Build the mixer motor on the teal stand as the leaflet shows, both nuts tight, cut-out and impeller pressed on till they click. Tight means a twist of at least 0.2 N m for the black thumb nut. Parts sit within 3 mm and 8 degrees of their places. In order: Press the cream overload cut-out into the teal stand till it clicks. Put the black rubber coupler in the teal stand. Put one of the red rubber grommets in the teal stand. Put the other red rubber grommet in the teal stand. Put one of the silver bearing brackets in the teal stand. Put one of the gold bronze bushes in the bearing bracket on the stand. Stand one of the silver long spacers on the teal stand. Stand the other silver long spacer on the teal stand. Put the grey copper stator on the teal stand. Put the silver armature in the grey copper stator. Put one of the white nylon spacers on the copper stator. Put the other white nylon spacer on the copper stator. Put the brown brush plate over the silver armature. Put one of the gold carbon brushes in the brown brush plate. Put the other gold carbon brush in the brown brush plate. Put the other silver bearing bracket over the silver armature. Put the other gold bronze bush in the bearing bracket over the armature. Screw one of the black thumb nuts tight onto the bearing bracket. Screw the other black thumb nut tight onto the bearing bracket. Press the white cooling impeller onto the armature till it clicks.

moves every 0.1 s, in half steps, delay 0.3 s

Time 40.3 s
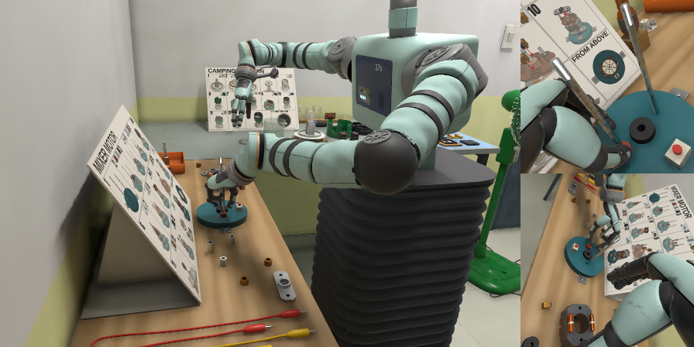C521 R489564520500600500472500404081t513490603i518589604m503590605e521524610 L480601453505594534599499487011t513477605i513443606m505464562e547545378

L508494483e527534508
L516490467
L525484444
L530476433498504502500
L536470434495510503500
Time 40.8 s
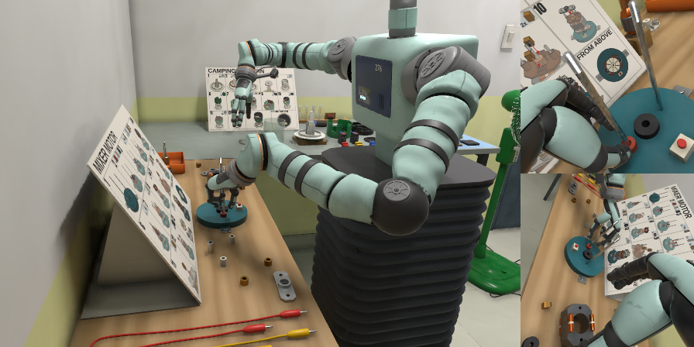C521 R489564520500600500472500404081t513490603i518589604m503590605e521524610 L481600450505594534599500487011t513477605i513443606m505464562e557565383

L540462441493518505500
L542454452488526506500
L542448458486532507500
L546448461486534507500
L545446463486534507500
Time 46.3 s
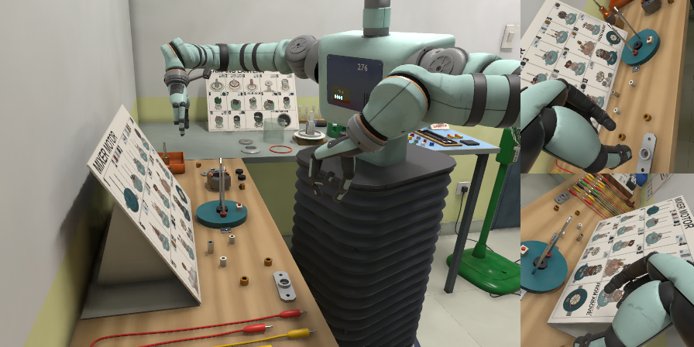C521 R452565490510600500502500400037t513505604i513573605m505537563e468527582 L531566396500600500587500451011t513477605i513443606m505464562e622519373

R429532506500508490500t500502500i500495500
R456558502500508492500t500503500
R481582502501506496500t500507498i501490498m500500499
R495598503501506496500t500501500i500499500m499500500
R502604502499506496500t499500500m499500500
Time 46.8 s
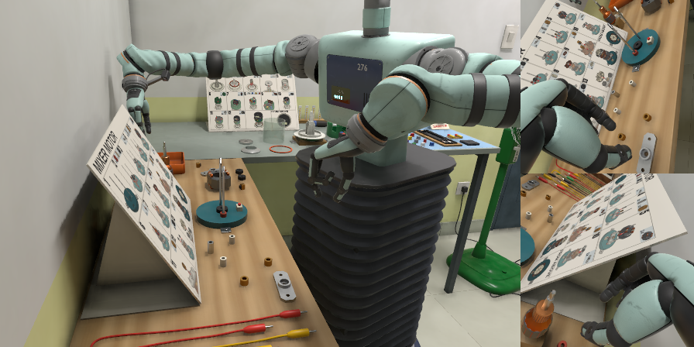C521 R426568491523597498493500400016t513520605i513560606m505537563e463532570 L531566396500600500587500451011t513477605i513443606m505464562e622519373

R502596500499504496500t500498501m500500501
R502578500499504496500
R502552500
R502522500
hold
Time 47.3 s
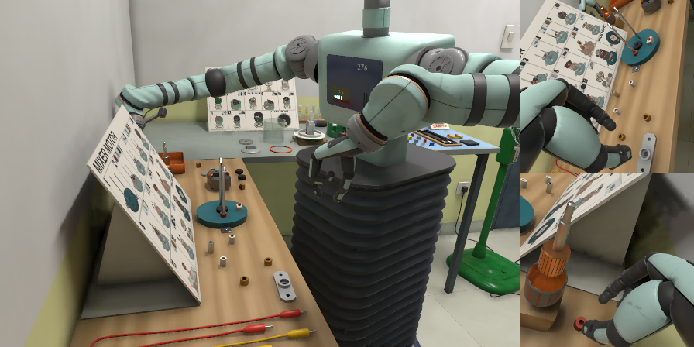C521 R423597491529596496488500401013t513521605i513557605m505537563e465545564 L531566396500600500587500451011t513477605i513443606m505464562e623519373

hold
hold
hold
hold
R500496502
hold
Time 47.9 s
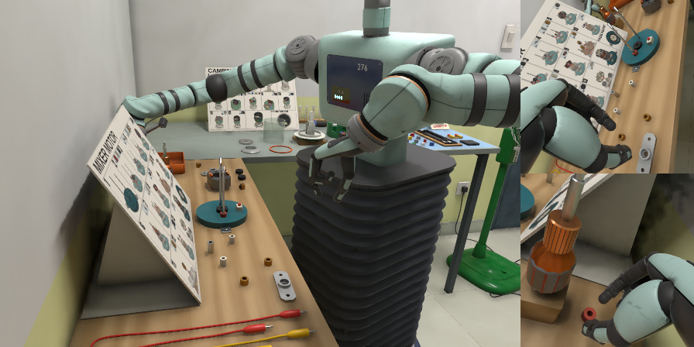C521 R423602491529595496487500401013t513521605i513557606m505537563e466549563 L531566396500600500587500451011t513477605i513443606m505464562e623519373

hold
R504504493
R503514486
R503526486
R505534489
R503526495
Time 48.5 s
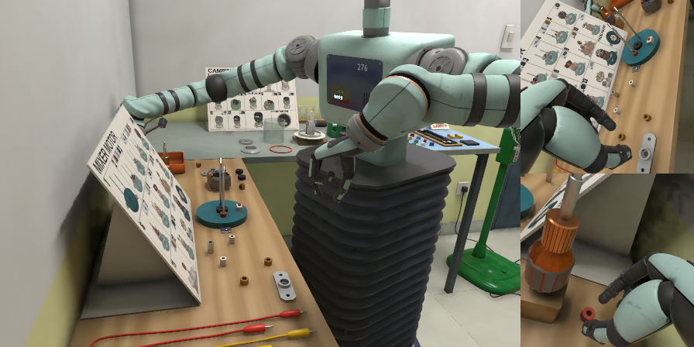C521 R423602491529595496487500401013t513521605i513557606m505537563e466550562 L531566396500600500587500451011t513477605i513443606m505464562e623519373

R502514500
R502506502
hold
hold
Rt500504500i500497500
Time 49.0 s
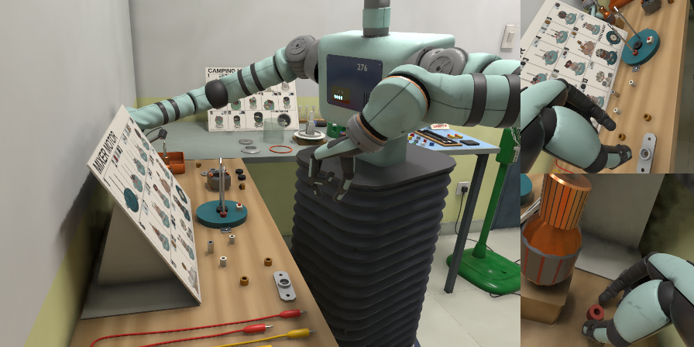C521 R423610488530595496487500401013t513521605i513557606m505537563e467553558 L531566396500600500587500451011t513477605i513443606m505464562e623519373

Rt500506500i500495500
Ri500494500
Rt500506500i500494500
Rt499506500i500494500
Rt499502499i500498499
Rt500506498i501494498m500500498
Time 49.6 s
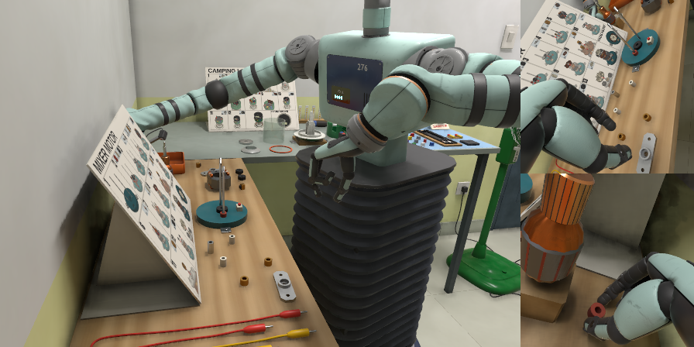C521 R423610488529595496487500401007t513525605i513553606m505537563e467553558 L531566396500600500587500451011t513477605i513443606m505464562e622519373

Rt500508497i501492497m500500497
Ri501493498
Rt500506498i501494498m500500497
Rt500505499i501495499m500500497
hold
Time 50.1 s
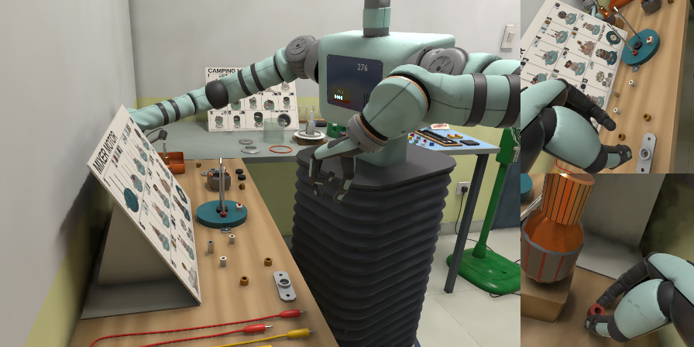C521 R423610488529595496487500401004t513527605i513550606m505537561e467553558 L531566396500600500587500451011t513477605i513443606m505464562e622519373

Rm500500498
R502494500
R502478500
R502460502
R502444502
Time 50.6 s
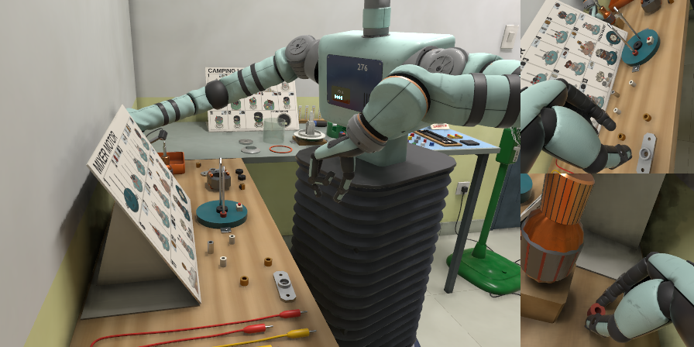C521 R423610488529595496487500401004t513527605i513551606m505537558e467553558 L531566396500600500587500451011t513477605i513443606m505464562e623519373

R502434500500500498500
R502430500
R500430500i501494498e488462508
R502430502500500500500t501506498i501493498
R502428502t501507498m500500499
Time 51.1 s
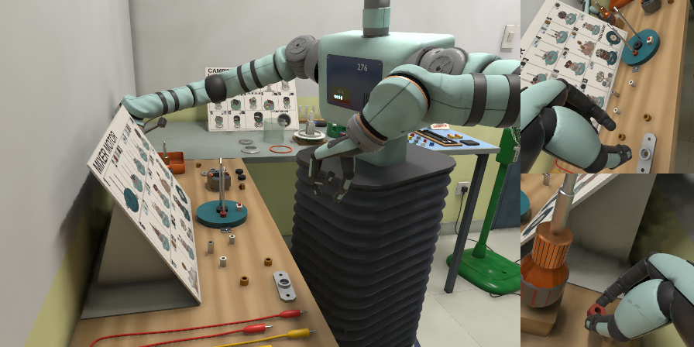C521 R423601488529596496487500401004t513527605i513551606m505537557e465548561 L531566396500600500587500451011t513477605i513443606m505464562e623519373

R502428500t501508498i501493498m500500498
R502430500
R502430500m500500498
R502430500t501505498i500494498m500500499
R502430502t501505499i500495499m500500501
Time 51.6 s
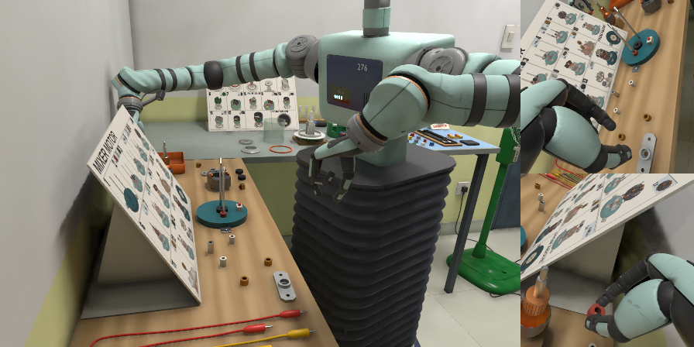C521 R423580488529595496487500401004t513527605i513550606m505537556e463538564 L531566396500600500587500451011t513477605i513443606m505464562e623519373

R502430502
R502430500
R506434499500502500500i501495498m500500501
R532462495500508500500
R559496491500514500500
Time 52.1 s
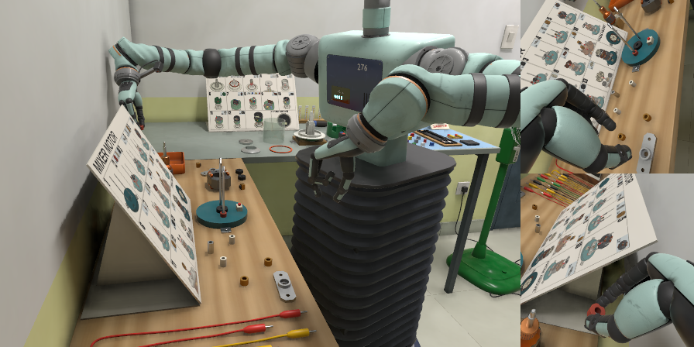C521 R423561488530595496487500401004t513527605i513551606m505537556e462529565 L531566396500600500587500451011t513477605i513443606m505464562e623519373

R581520488500520500500
R594536484500524498500
R601542482498526498500i501494498
R601544480498526500500t501507498i501493498
R603544480498526500500m500500499
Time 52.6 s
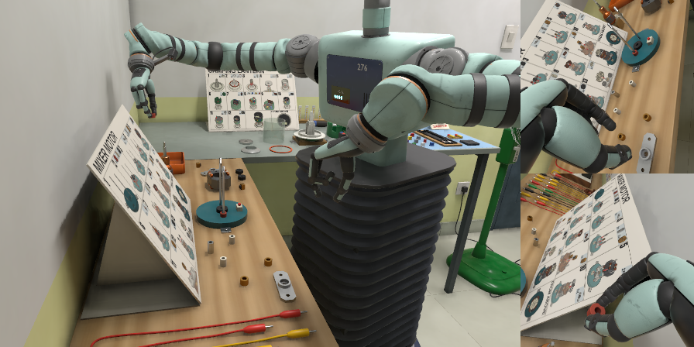C521 R435555486528596494477501403004t513527605i513551605m505537557e464525573 L531566396500600500587500451011t513477605i513443606m505464562e623519373

R602544482498526498500t500508498i501493498m500500498
R602544482500524498500
R596542483500524500500
R571548487498522500500
R543552493498516500500
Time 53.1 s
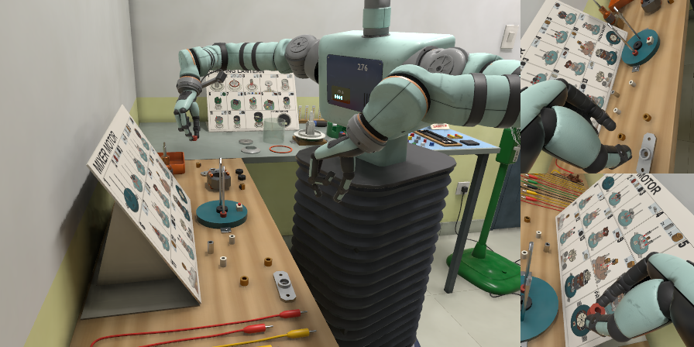C521 R462568480526596487453501412004t514527605i513550605m505537556e468526580 L531566396500600500587500451011t513477605i513443606m505464562e622519373

R519534498t501506498i501493498
R506508501t501505499i501495499
Rm500500501
Rm500500502
B500500499
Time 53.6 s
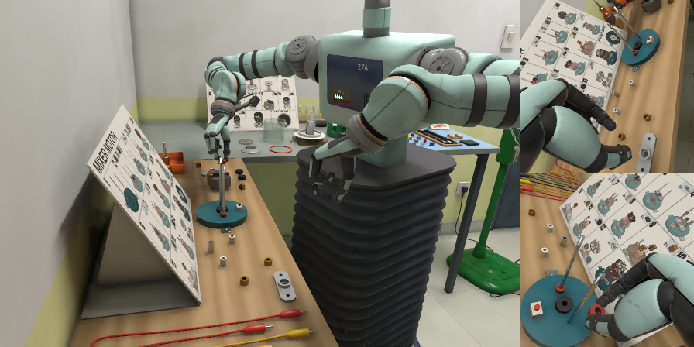C521 R478580476524595482439500421004t513527605i513550605m506537555e467537576 L531566396500600500587500451011t513477605i513443606m505464562e622519373

B498503491
B494507476
B491512460
B489516447
B487519439
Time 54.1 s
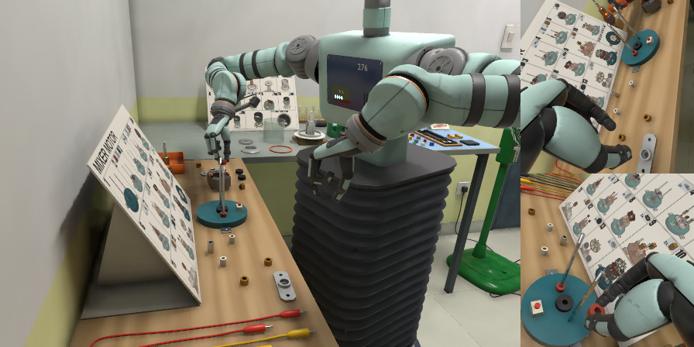C521 R478581477524595482438500421004t513527605i514551606m506537557e469537577 L530566397500600500587500450011t513477605i513443606m505464562e621519372

R502498498 B486520435
B486519437
B488516445
B491512457
B494508473
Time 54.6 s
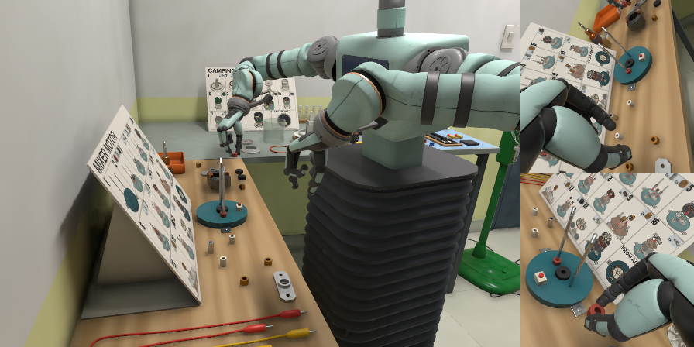C521 R484580492520595478425500433004t513527605i514551606m506537557e496537594 L521566403500600500577500436011t513477605i513443606m505464562e604519362

B497504489
hold
hold
hold
hold
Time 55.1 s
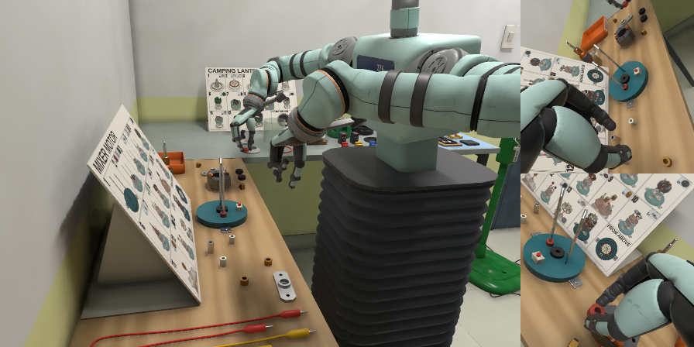C521 R492581504516595475416500446004t513527605i514551606m506537557e516537602 L514566411500600500565500424011t513477605i513443606m505464562e591519357

hold
hold
hold
R500496498
R497492487
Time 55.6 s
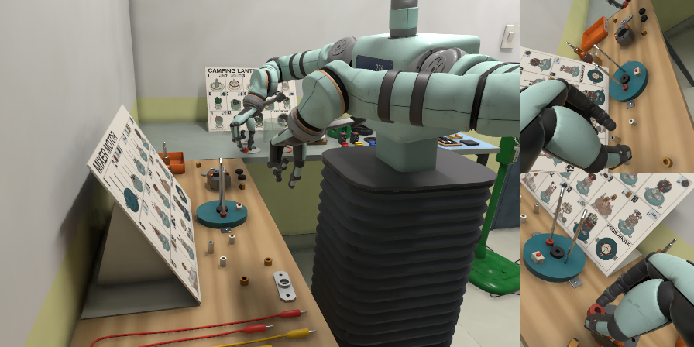C521 R492581504516595475416500446004t513527605i514551606m506537557e516537602 L514566411500600500565500424011t513477605i513443606m505464562e591519357

R490488471
R478480444
R469472419
R466468406
R465468404
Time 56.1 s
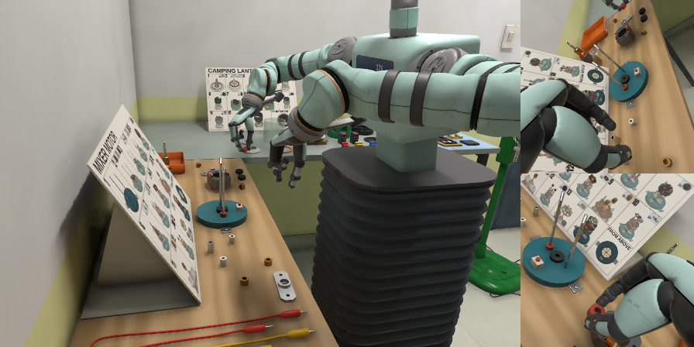C521 R490580501516595475416500446004t513527605i514551606m506537557e513538599 L514566411500600500565500424011t513477605i513443606m505464562e591519357

R464468406t501506498i500494498
R468472415498500502500i500493498
R481490447t501507498m500500499
R494508480t501508498i501492498
R498508498t501507498i501493498m500500498
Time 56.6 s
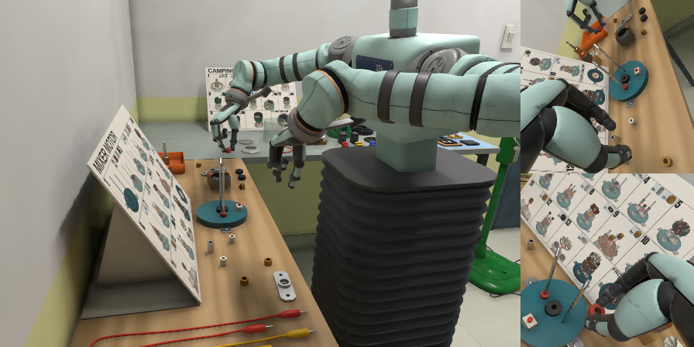C521 R480572476517595476416501446004t514527605i513551606m506537557e498539574 L513566411500600500565500424011t513477605i513443606m505464562e591519357

Rt501505499i501495499m500500499
Rt500505499m500500501
Ri501495498
hold
R502498502500500502500
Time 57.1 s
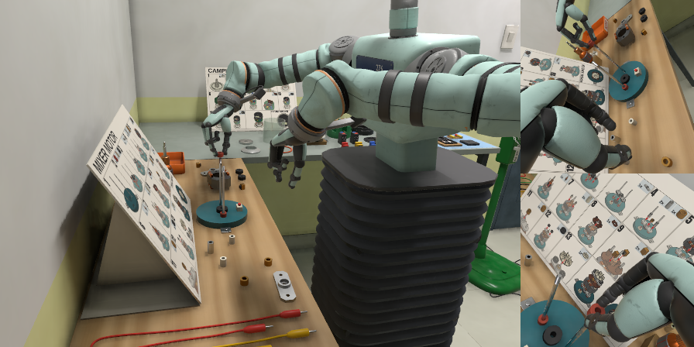C521 R477573468516595475416500446004t514527605i513551606m506537555e496540566 L514566411500600500565500424011t513477605i513443606m505464562e591519357

R501500504
R501502504498500502500
R502502502
R502502500
R502504500
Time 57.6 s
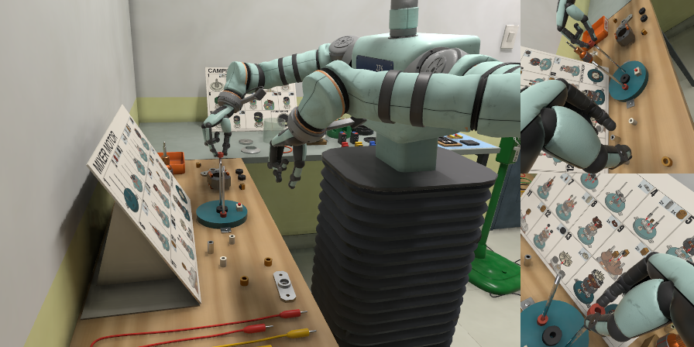C521 R477573468516595475416499446004t514527605i513550605m506537557e496541567 L514566411500600500565500424011t513477605i513443606m505464562e591519357

R502502502
hold
hold
R502498502
hold
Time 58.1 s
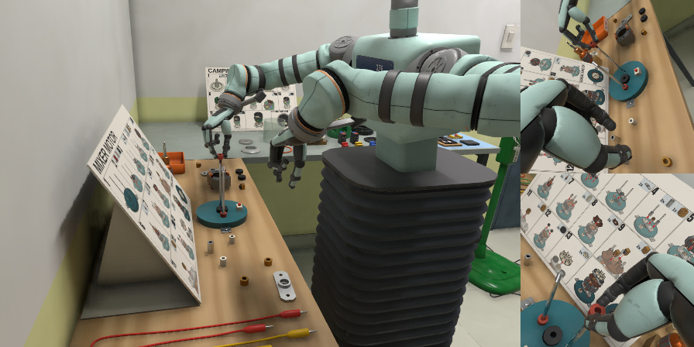C521 R477574468515595474416499446004t514527605i513550605m506537557e497542567 L514566411500600500565500424011t513477605i513443606m505464562e591519357

hold
R502498502
hold
hold
R502504502
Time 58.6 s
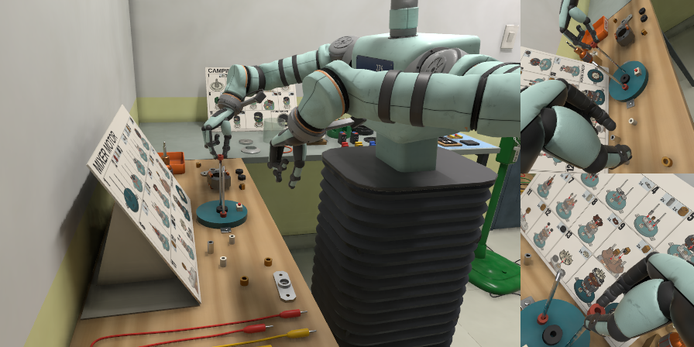C521 R477574468515595474416499446005t514527605i513550605m506537557e497542567 L514566411500600500565500424011t513477605i513443606m505464562e591519357

R502514502
R502528502
R502540502
R502548502
R502552502
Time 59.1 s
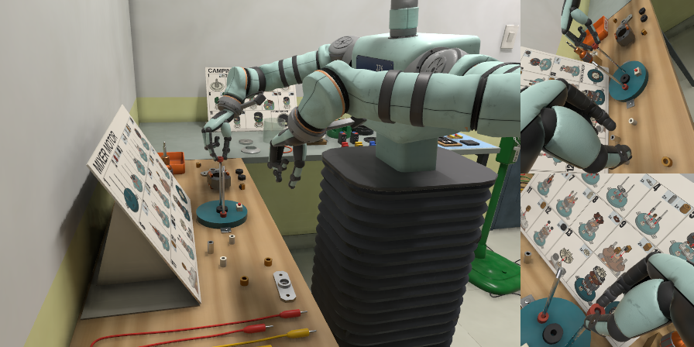C521 R477576469515595474416499446005t514527605i513550605m506537557e497543567 L514566411500600500565500424011t513477605i513443606m505464562e591519357

R502554502
R502554502
R502554502
R502552502
R503546503
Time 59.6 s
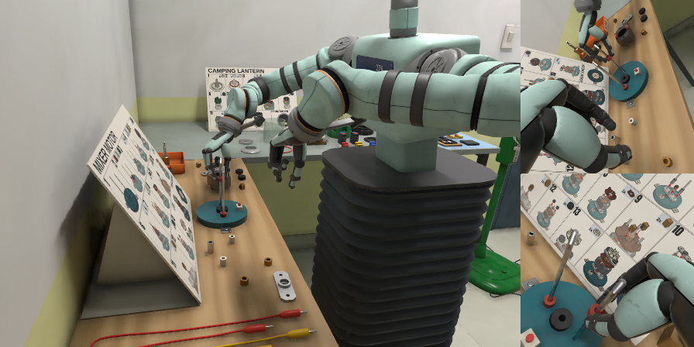C521 R477590469515595474416499446005t514527605i513550605m506537557e501552567 L514566411500600500565500424011t513477605i513443606m505464562e591519357

R502536502
R502522500
R502510500t499504499i500497500
R502502502t500501500i500499500
Rt500499500i500501500
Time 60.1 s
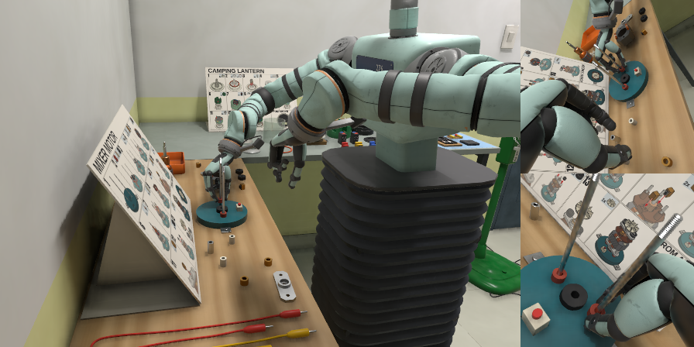C521 R477604469515595474416499446005t514527605i513550605m506537557e504559566 L514566411500600500565500424011t513477605i513443606m505464562e591519357

Rt500498500
Rt500498500i500502500
Rt500497500i500502500
Rt500495500i500504500
Rt500494500
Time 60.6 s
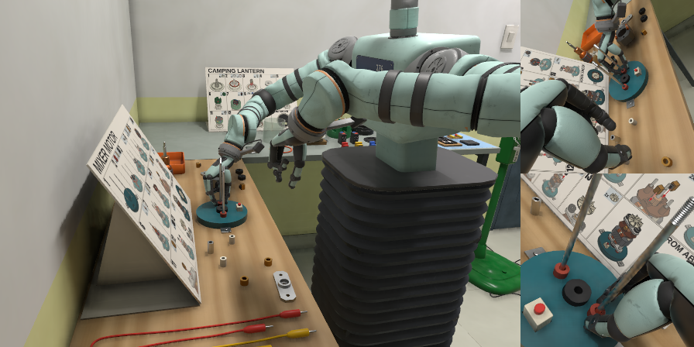C521 R477606469515595474416499446006t514526605i513552606m506537557e505560566 L514566411500600500565500424011t513477605i513443606m505464562e591519357

hold
Rt500496500
R502496502
R502488502
R502476502t500501500m500500501
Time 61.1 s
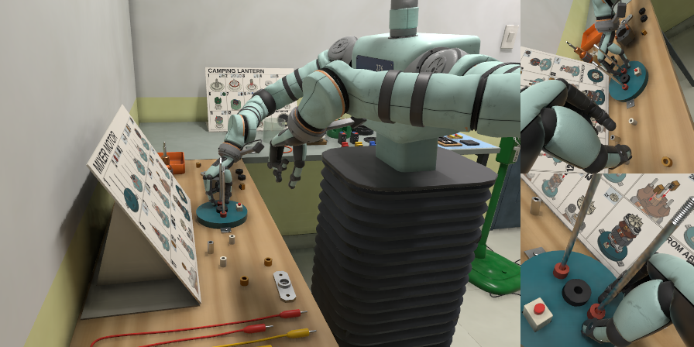C521 R477606469515595474416499446013t514521605i513556606m506537557e505560566 L514566411500600500565500424011t513477605i513443606m505464562e591519357

R502472502t500502500m500499503
R502474500t499503500m500500504
R502482500m500500504
Rm500500502
Rm500500502
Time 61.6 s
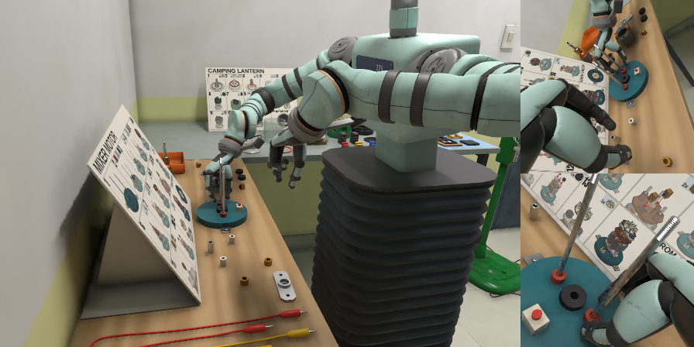C521 R477602469515595474416498446014t514520605i513556606m506537558e504559567 L514566411500600500565500424011t513477605i513443606m505464562e591519357

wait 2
Lt499504501i500495501m500500504
Lt499514502i501485502m499498517
Lt500525500i504475500m498480535
Lt500528498i504476498m498459538
Lt500522497i505481497m501450526
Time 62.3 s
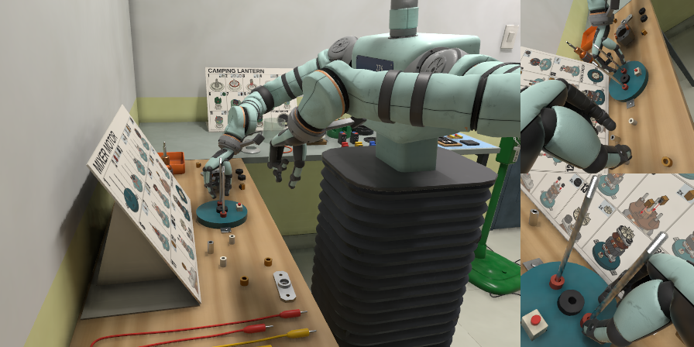C521 R477601469515595474416499446012t513522605i513556606m506537562e504558567 L514566411500600500565500424012t513478605i513443606m506464563e591519357

Li504490498m502467509
Lm502480500
Lm501492499
R501498504 Lt500498501i501502501m500503500
R501494515 L502502498500494500500t500492501i500508501m500512500
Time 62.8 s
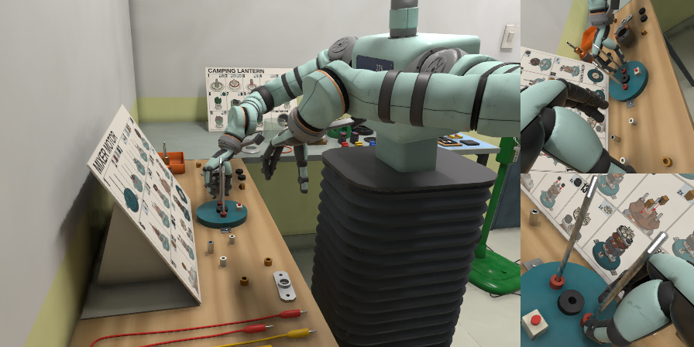C521 R477601469515595474416499446012t513522605i513556606m506537562e504558567 L514566411500600500565500424081t512509604i518412605m505418606e591519357

R500490529 L503510495500488500500t500489501i500512501
R496486552 L506522491498480500500t501488501i500512500m500511500
R496480571502498500500 L506532485498470502500i500510500m500512500
R501474576503492503500e507458567 L506536483498466502500t500494499i500511500m500512500
R508466574503486505500 L506538481498464502500t500497498i500511500m500510500
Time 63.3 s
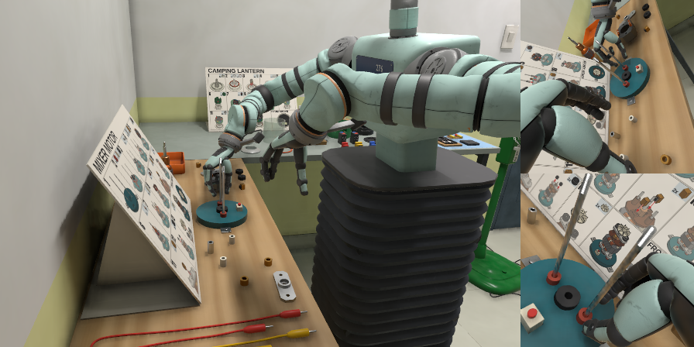C521 R477600471515595474416498446012t513522605i513556606m506537562e504557570 L514567410500600500568500426076t512507604i520417606m505420605e592519357

R513458567505478507500 L507540479498464502500t500493499i500509500
R519452560508470508500 L509540479498464502500t500489500
R522448554510466509500 L507540479498464502500t500497500m500502499
R524446555510464510500 L506540481498464500500t500494500i500504499m500504499
R524446555510464510500 L506540481498464500500t500498500i500500499m500501500
